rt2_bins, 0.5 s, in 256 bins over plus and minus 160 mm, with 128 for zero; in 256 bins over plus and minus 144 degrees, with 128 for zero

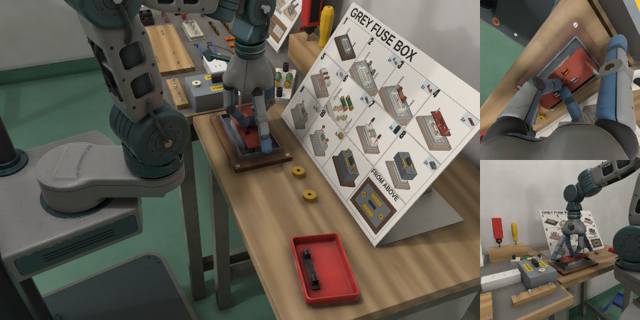R 436 -46 58, 0 0 -100, 98 -18 0, 0, tips 0 -8 157, 109 0 150, 0 10 157, -109 0 150. Base. Camera 29 -737 633, 37 66 -65, 87 -49 0

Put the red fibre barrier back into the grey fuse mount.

0 128 128 124 128 128 128 255 128 128 128 128 128 128 128 128 128 128 128 128 128 128 128
